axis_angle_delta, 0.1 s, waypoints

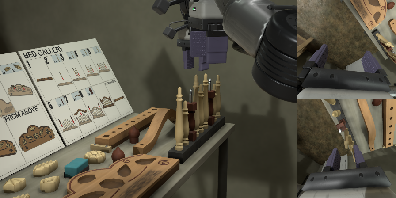R 361 -415 229, 0 0 -100, 63 -77 0, 38. L 442 -77 304, 0 0 -100, 0 -100 0, 94. Base. Camera 729 793 419, -18 -96 -22, -98 19 -1

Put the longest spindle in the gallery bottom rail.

right position: 0.0 0.0 -0.3; rotation: 0.27 -0.84 -0.46 0.2
left position: 0.0 0.0 0.0
base: 0.0 0.0 0.0
